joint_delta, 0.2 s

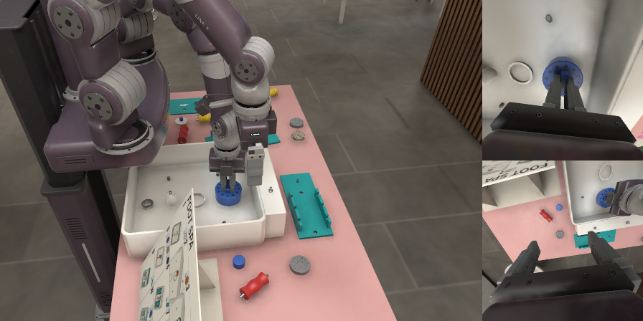R joints 24 -6 30 114 0 41 -24, 324 -306 1113, 1 0 -100, 0 100 0, 94. L joints -51 46 35 86 0 13 -49, 294 -103 850, 0 0 -100, 99 -17 0, 13. Torso joints 805. Base. Camera 230 -895 1637, 9 75 -66, 99 -13 0

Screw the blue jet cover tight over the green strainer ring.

R499500500500500500501500 L501501502500502497418487 B500500500
